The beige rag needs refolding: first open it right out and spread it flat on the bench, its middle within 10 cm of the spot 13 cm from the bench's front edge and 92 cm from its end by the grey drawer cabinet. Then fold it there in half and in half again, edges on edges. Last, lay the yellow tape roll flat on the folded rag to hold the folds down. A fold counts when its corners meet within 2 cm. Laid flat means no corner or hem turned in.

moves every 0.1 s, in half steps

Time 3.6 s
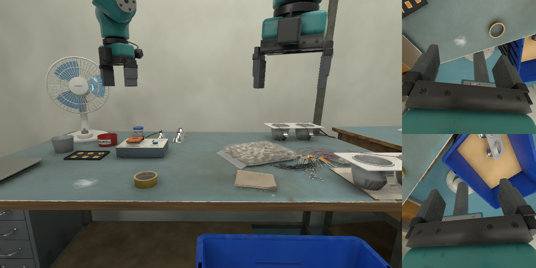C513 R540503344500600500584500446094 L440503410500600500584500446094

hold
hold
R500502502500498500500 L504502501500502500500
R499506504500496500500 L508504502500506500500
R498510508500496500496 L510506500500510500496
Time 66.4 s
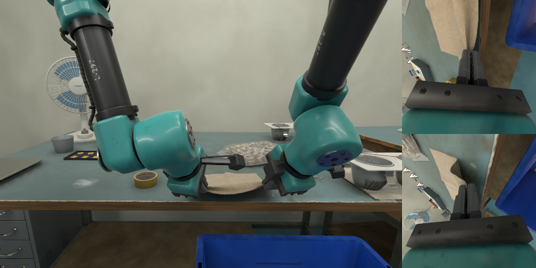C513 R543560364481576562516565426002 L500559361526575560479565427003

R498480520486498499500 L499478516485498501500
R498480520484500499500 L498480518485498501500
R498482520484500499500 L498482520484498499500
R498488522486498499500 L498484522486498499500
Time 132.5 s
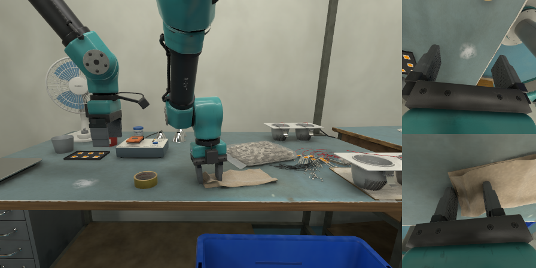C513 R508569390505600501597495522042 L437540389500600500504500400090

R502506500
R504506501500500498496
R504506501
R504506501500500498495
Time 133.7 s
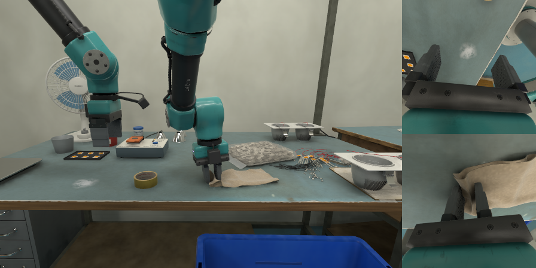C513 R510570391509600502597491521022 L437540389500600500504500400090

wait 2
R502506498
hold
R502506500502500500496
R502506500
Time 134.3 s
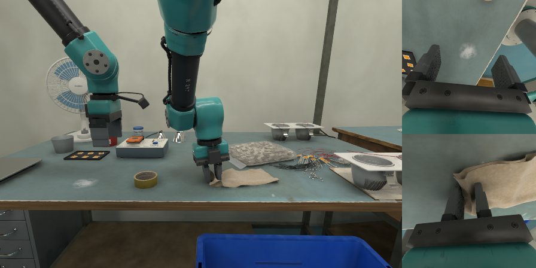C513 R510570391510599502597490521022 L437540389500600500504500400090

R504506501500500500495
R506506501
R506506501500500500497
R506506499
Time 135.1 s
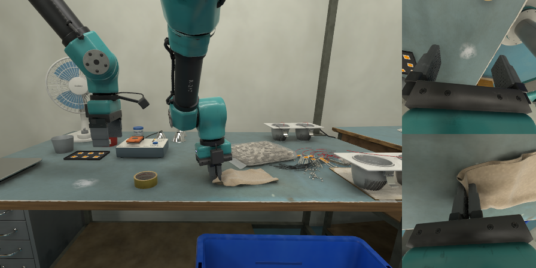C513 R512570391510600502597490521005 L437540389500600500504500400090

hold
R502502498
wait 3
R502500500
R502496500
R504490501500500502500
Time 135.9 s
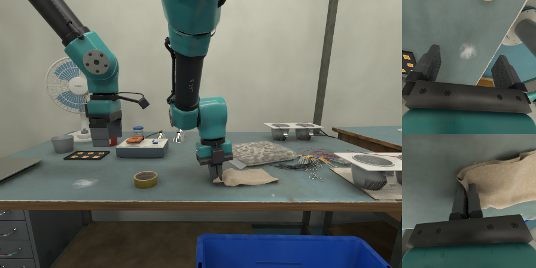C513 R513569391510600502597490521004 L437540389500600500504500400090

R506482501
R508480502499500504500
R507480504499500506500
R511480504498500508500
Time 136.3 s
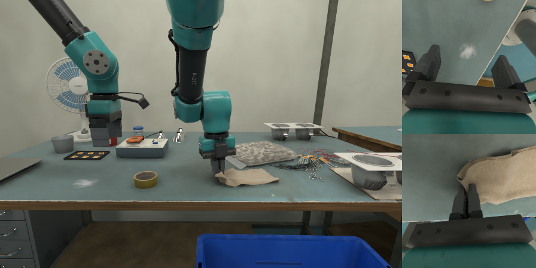C513 R514565391507600501597493521004 L437540389500600500504500400090

R514480503498500508500
R516482503499500506500
R516484503499500504500
R516486503499500504500
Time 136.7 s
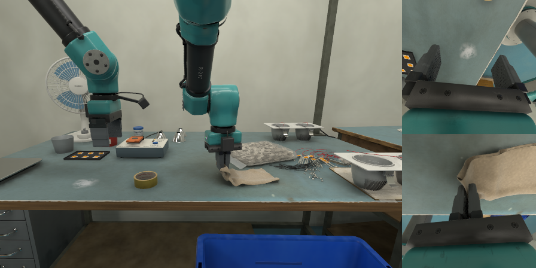C513 R518561392502600500598498522004 L437540389500600500504500400090

R513488505499500504500
R512492502
R508496502
R504498501
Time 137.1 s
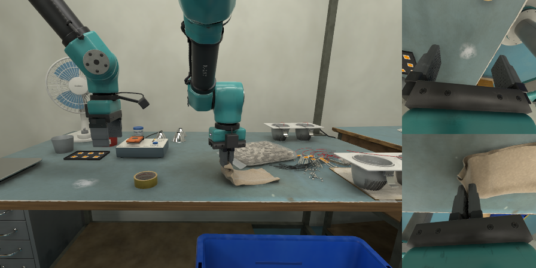C513 R520559393500600500598500522004 L437540389500600500504500400090

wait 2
R502498500
R504496501
R508492502
R510490502
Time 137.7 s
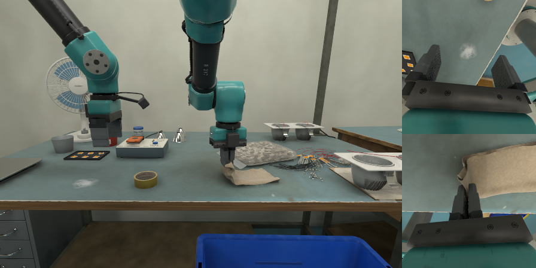C513 R520559393500600500598500522004 L437540389500600500504500400090

R514486503
R520486504
R523486507500500502500
R525490507499500504500
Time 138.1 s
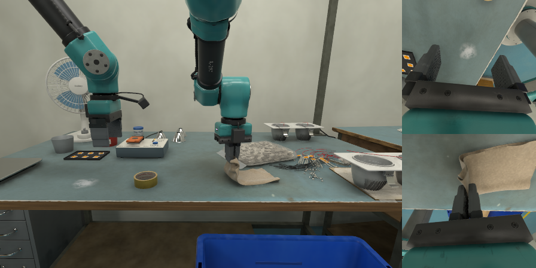C513 R524556394500600500598500522004 L437540389500600500504500400090

R527490505499500504500
R527494505499500504500
R529496506499500504500
R530502504499500504500
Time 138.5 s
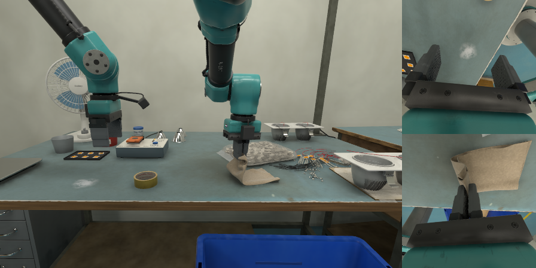C513 R531554395497600499598504522004 L437540389500600500504500400090

R530504504499500504500
R527506505499500504500
R529508506499500504500
R528510504499500504500
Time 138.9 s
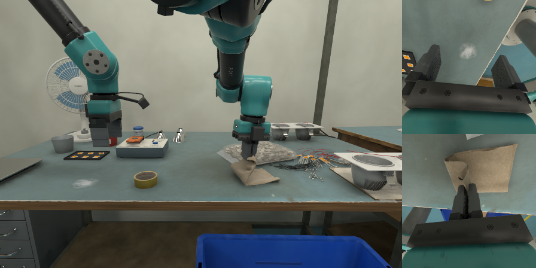C513 R536555396494600499597506522004 L437540389500600500504500400090

R526516503
R522520504500500502500
R520518504
R518518502
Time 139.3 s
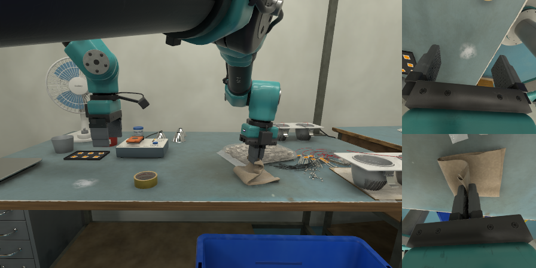C513 R542559397492600498597509522004 L437540389500600500504500400090

R514516501
R510514502
R506508501
R504506501
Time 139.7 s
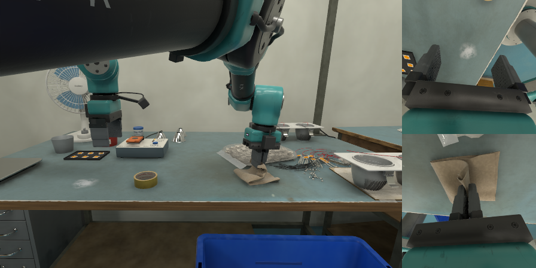C513 R545562397492600498597508522004 L437540389500600500504500400090

hold
hold
hold
R502502500
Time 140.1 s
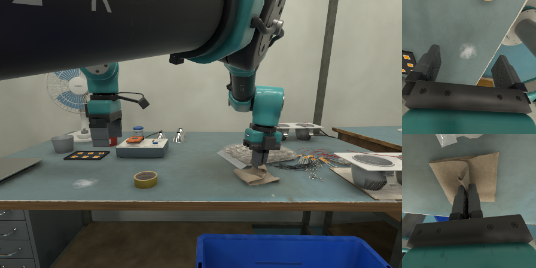C513 R545562397492600498597508522004 L437540389500600500504500400090

R506504501
R508508502
R510510500
R510512500
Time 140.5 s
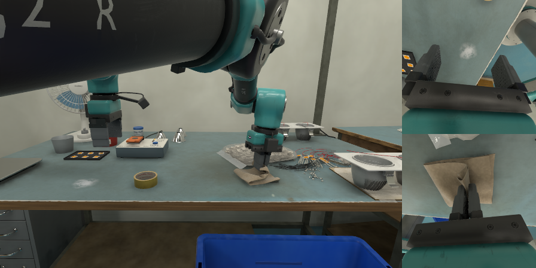C513 R547564397492600498597508522004 L437540389500600500504500400090

R510510502
R509512504
R510512502
R506510501
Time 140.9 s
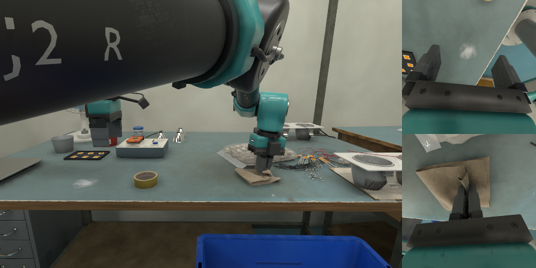C513 R549566398492600498597508522004 L437540389500600500504500400090

R504506501
hold
hold
hold
R502500500500500498506
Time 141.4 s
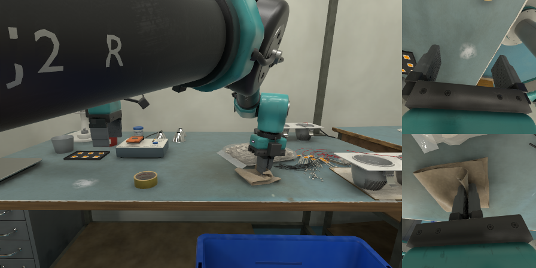C513 R549567398492600498597508522004 L437540389500600500504500400090

R506500501500500498514
R507500504501500496500
R510502502501500496509
R508500502501500496500
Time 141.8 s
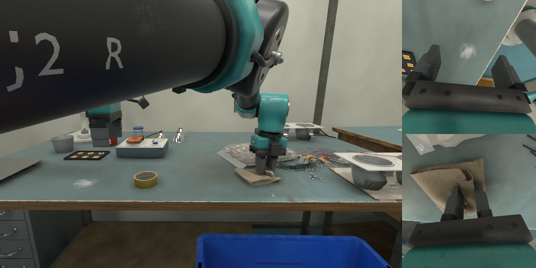C513 R551567398494600499597506522027 L437540389500600500504500400090

R510500502501500494509
R510500502501500494500
R512500502501500496508
R512500502501500496500
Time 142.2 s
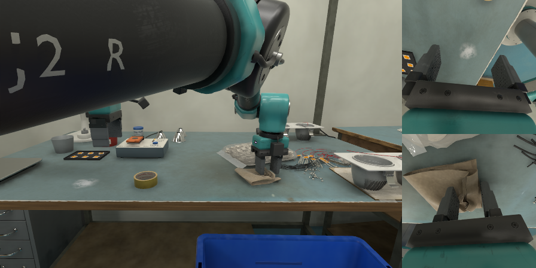C513 R553567399498600500598502522044 L437540389500600500504500400090

R510500502501500496500
hold
hold
hold
L504500499500498498500
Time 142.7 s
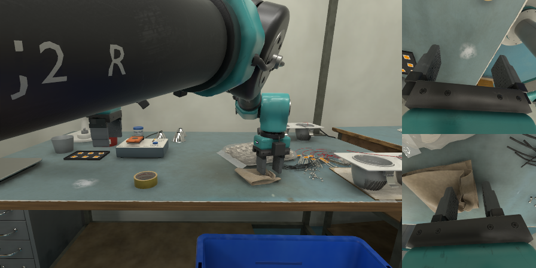C513 R554567399500600500598500522044 L437540389500600500504500400090

L509500496501498496500
L516498493501496494500
L522498492502494490500
L526498493500492488500
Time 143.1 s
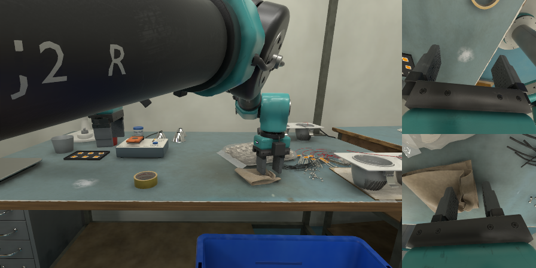C513 R554567399500600500598500522044 L441540388505600501507501400090

L530498494500490488500
L530498492503492486500
L531498490503492486500
L530498492501492486500
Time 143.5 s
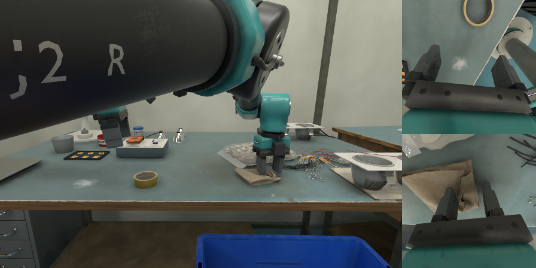C513 R554567399500600500598500522044 L447539386514599503514501401090

L530498492500492488500
L528498493500492488500
L526498493502492488500
L518498493502494492500
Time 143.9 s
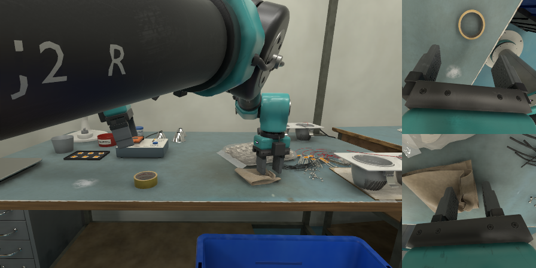C513 R554567399500600500598500522044 L453539385522597504519500402090

L511498496501498494500
hold
L502500500
hold
hold
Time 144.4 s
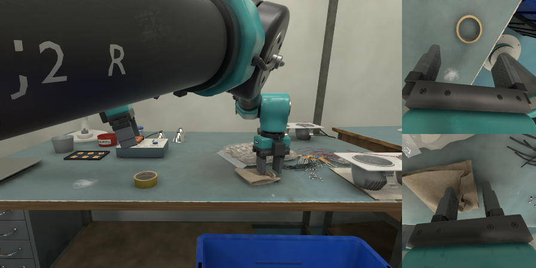C513 R554567399500600500598500522044 L455539384525597506521500402090

R504500501500500498500
R508500502501500496500
R510498500501500494500
R512496500501500494496
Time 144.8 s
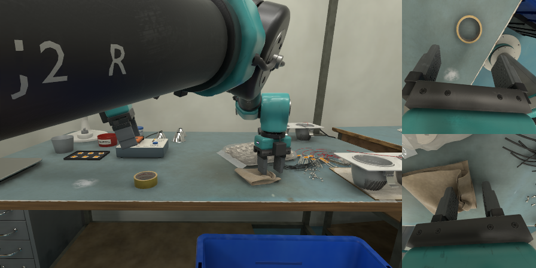C513 R555567399501600500598499522044 L455539384525597506521500402090

R510494500501500494500
R508494500502500492500
R510494500502500492500
R512496500501500494496
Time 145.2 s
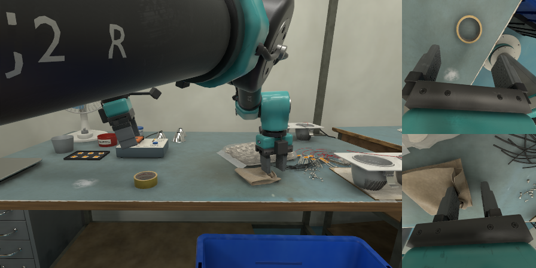C513 R558565399507600501597493521040 L455539384525597506521500402090

R512498500501500494500
R506498501502500492500
R502500500
R500500500
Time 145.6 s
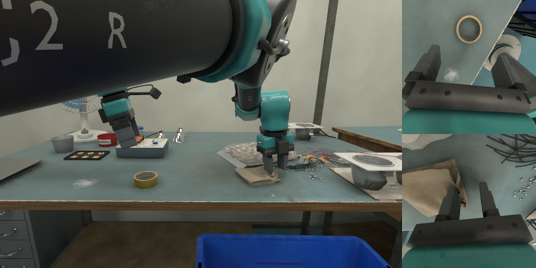C513 R559565399512599502597488521036 L455539384525597506521500402090

hold
hold
R504500501500500498500
R510502500501500496496
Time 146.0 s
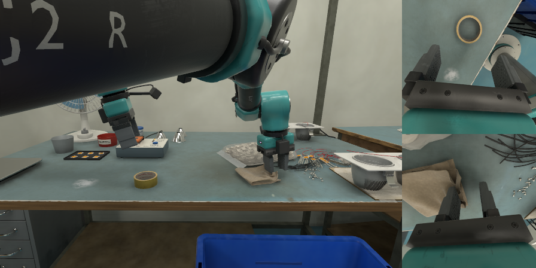C513 R560565399513599503597487521036 L455539384525597506521500402090

R511504498501500496500
R509504498501500496500
R508504500503500495500
R510506500
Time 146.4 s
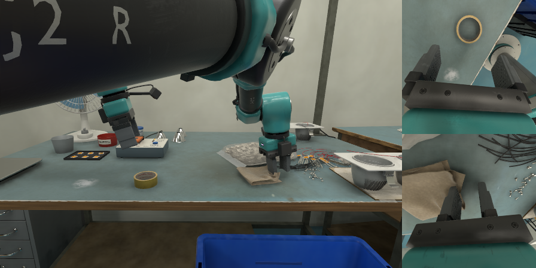C513 R562566399516599504596484521032 L455539384525597506521500402090

R511504498500500498500
R508504500
R506504501
R504504501
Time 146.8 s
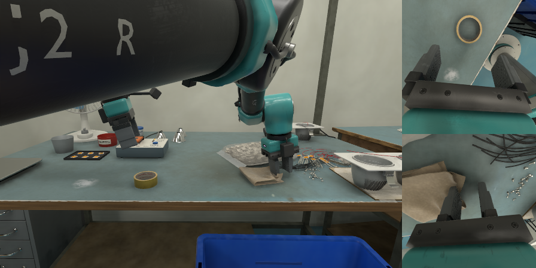C513 R564567399517599504596483521032 L455539384525597506521500402090

hold
hold
R500498500
R500496500
R500490500
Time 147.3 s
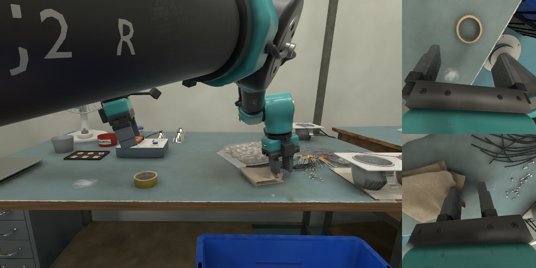C513 R564566399517599504596483521032 L455539384525597506521500402090

R500486500
R500482500
R498482500500500500509
R496480499
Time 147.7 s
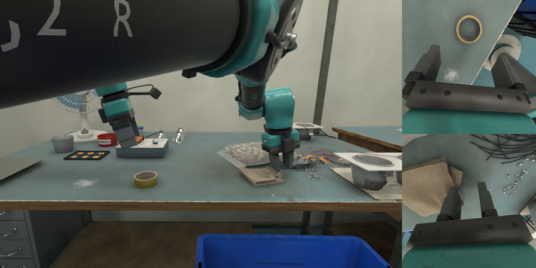C513 R564563399517599504596483521037 L455539384525597506521500402090

R494482499500500500520
R492484500
R490486500500500500520
R488488500
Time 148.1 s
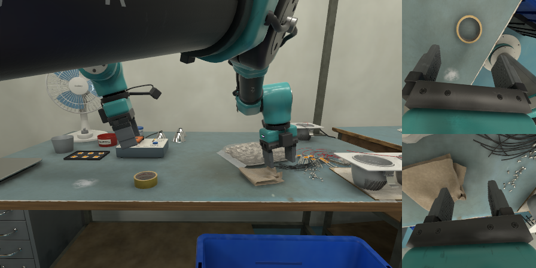C513 R562559399517599504596483521065 L455539384525597506521500402090

R486492497500500500514
R488496498
R492498498
hold
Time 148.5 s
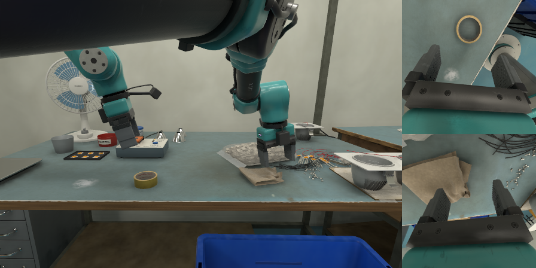C513 R560558398517599504596483521075 L455539384525597506521500402090

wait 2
R500498500500498500500
R500500500498494500500
R500500500498490500500
R500500502498486500500
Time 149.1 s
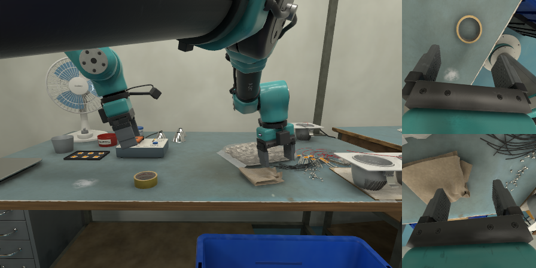C513 R560558398517599504595483524075 L455539384525597506521500402090

R502500500498480500500
R502502500496474499500
R502500500494468499500
R500500502494464499500
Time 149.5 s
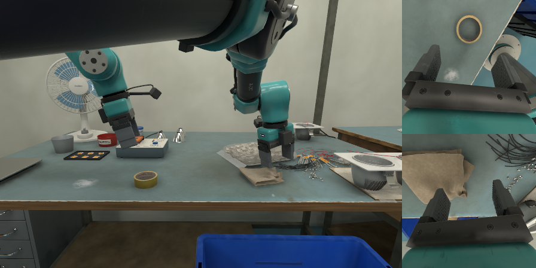C513 R560558399517599504588483544075 L455539384525597506521500402090

R502500502494462499500
R502500500494462501500
R502500500494462501500
R502500500494462499500
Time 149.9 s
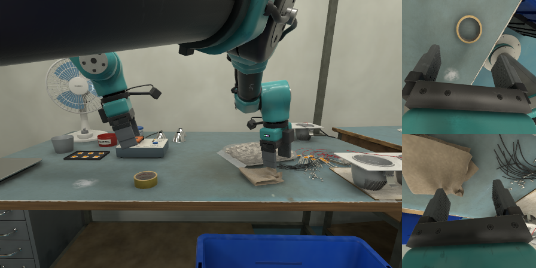C513 R560558399515599504572486568075 L455539384525597506521500402090

R502502500494462499500
R502502500494462499500
R502502500494462499500
R502500500494462499500
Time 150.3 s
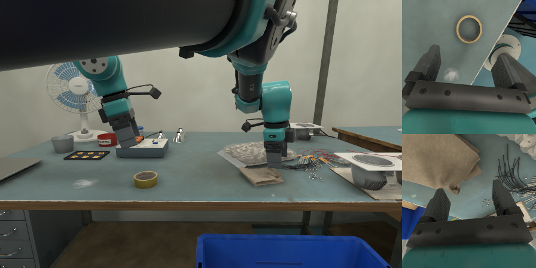C513 R561558399515599504552488585075 L455539384525597506521500402090

R502500500494460499500
R502500500494460499500
R502500502494462501500
R502500502494462501500
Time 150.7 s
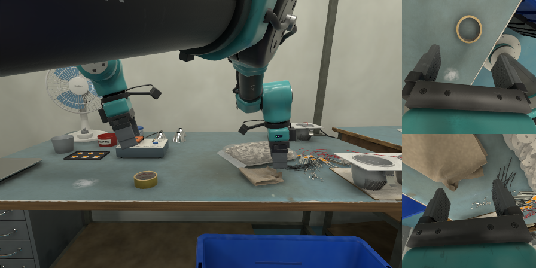C513 R561558399514599504521493598075 L455539384525597506521500402090

R502502500494462499500
R502500500494464499500
R502500500494468499500
R502500500496472499500
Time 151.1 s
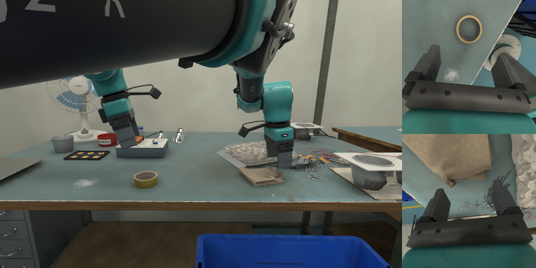C513 R561559399514599503494498600075 L455539384525597506521500402090

R500500500496478499500
R500500500496482499500
R500500500498488500500
R500500500500494500500
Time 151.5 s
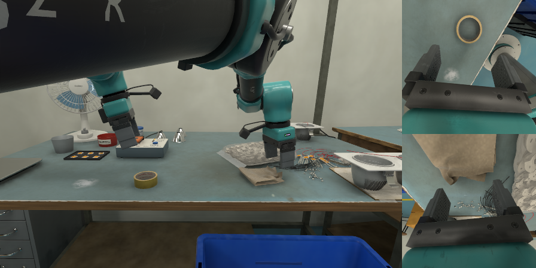C513 R562559399514599503480500598075 L455539384525597506521500402090

hold
hold
R511508494497498504500
R521518488495496507495
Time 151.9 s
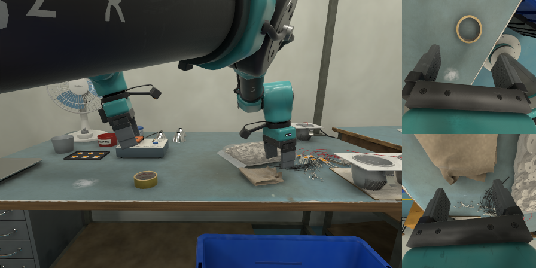C513 R562559399513599503478500598075 L455539384525597506521500402090

R521526486494496509500
R513524488496496509500
R508524491496498507500
R507522493497498504500
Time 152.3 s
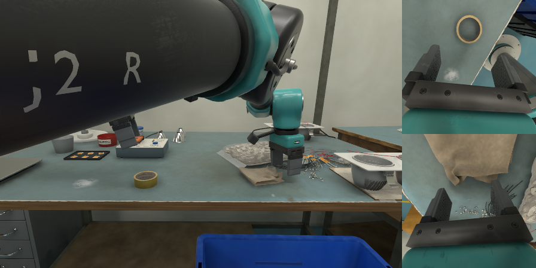C513 R566564396507600499475502597070 L455539384525597506521500402090

R503524496
R500518498498500500500
R500516500
R500512500500498500500
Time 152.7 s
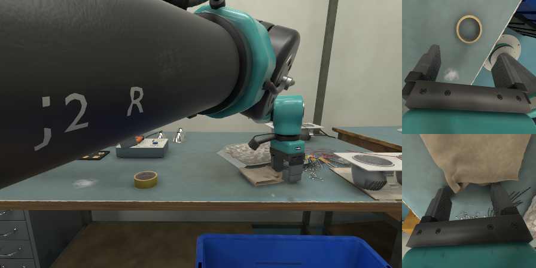C513 R566568396506600498475504597070 L455539384525597506521500402090

R500506502500498500500
R500504502498500500503
hold
R497504504500500500504
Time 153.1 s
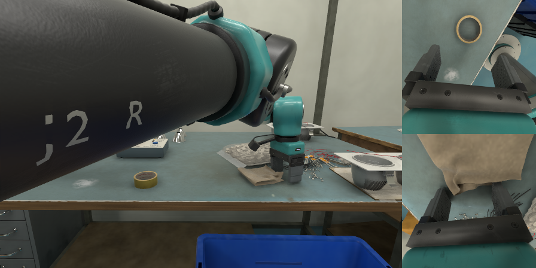C513 R566569396506600498474504597073 L455539384525597506521500402090

R497504505500498500500
R497504505500498500505
R497504504
R497504504500500500504
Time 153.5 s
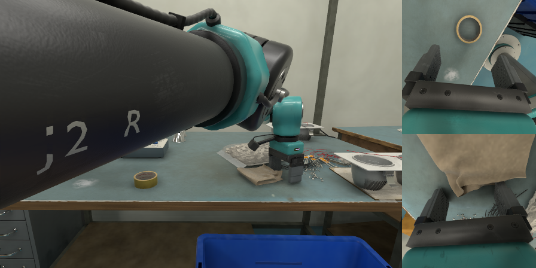C513 R566569397506600499473503596082 L455539384525597506521500402090

R497504504
R499504504498498498504
R499504504
R497504504
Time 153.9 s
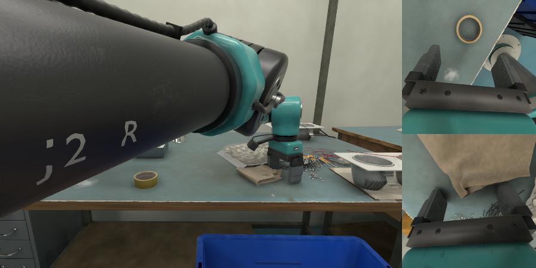C513 R566569398506600499472503596089 L455539384525597506521500402090

hold
hold
R500504500500500500500
hold
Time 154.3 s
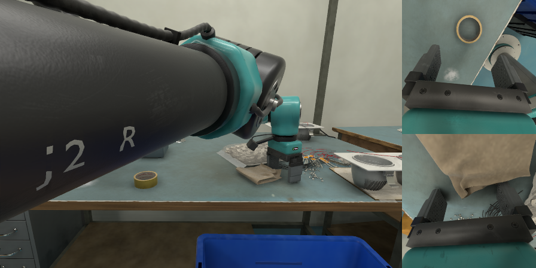C513 R565569399506600499472502596089 L455539384525597506521500402090

R500504498
R500502498498500500500
R500500498
R500498498
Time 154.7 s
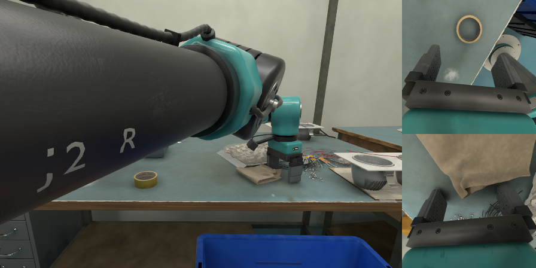C513 R565569398506600499472503596089 L455539384525597506521500402090

R500492498
R500486500
R498482500
R496480499500500500495
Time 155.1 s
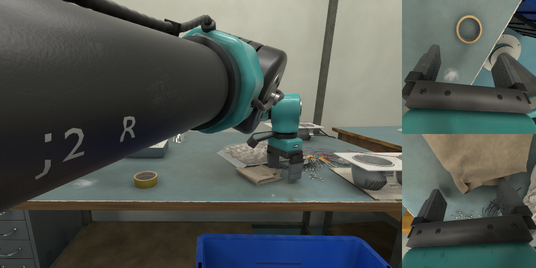C513 R565567398506600499472503596089 L455539384525597506521500402090

R494478499500498500500
R488478500502494502487
R477478502502492502500
R469480502502492502491
